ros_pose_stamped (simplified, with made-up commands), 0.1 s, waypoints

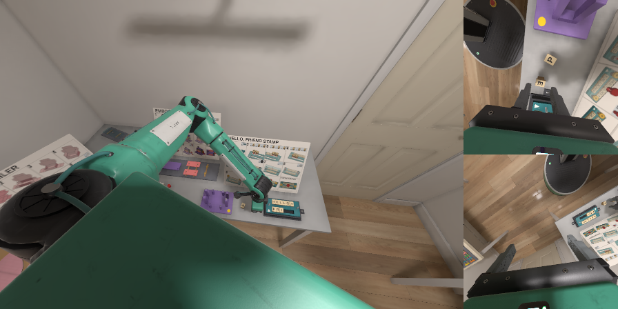R 407 -411 494, 0 0 -100, 0 100 0, 110. L 415 66 71, 1 -1 -100, 93 36 0, 40. Base. Head 29 52. Camera 121 34 825, 54 30 -78, 48 -88 0
right_pose: {position: {x: 0.4069, y: -0.4112, z: 0.4940}, orientation: {x: 0.000, y: -1.000, z: -0.001, w: 0.001}}
right_gripper: {position: 0.1100}
left_pose: {position: {x: 0.4148, y: 0.0659, z: 0.0714}, orientation: {x: 0.565, y: 0.825, z: -0.003, w: 0.005}}
left_gripper: {position: 0.0403}
base: {forward: 0.0000, left: 0.0000, turn_left: 0.000}
head: {pan: 0.501, tilt: 0.900}

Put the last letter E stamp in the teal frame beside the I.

right_pose: {position: {x: 0.4069, y: -0.4108, z: 0.4932}, orientation: {x: 0.000, y: -1.000, z: 0.000, w: 0.000}}
left_pose: {position: {x: 0.4148, y: 0.0659, z: 0.0634}, orientation: {x: 0.577, y: 0.817, z: 0.003, w: 0.004}}
base: {forward: -0.0004, left: -0.0006, turn_left: 0.000}
head: {pan: 0.493, tilt: 0.899}
